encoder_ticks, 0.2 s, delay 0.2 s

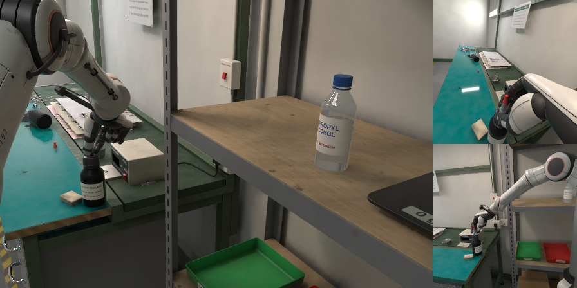R joints -102 48 72 48 22 -37, -223 795 181, -44 6 -90, -9 99 12, 10, tips 23 53 174, 33 85 177, 9 83 176, -14 60 81, -31 59 73. Torso joints 530. Camera 368 -183 625, -20 91 -36, 97 23 3
887,2596,2872,2597,2296,1628,10,23,53,174,33,85,177,9,83,176,-14,60,81,-31,59,73,530

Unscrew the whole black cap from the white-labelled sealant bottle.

887,2612,2873,2615,2290,1609,0,24,72,168,31,73,173,9,74,172,-14,62,79,-31,59,72,529
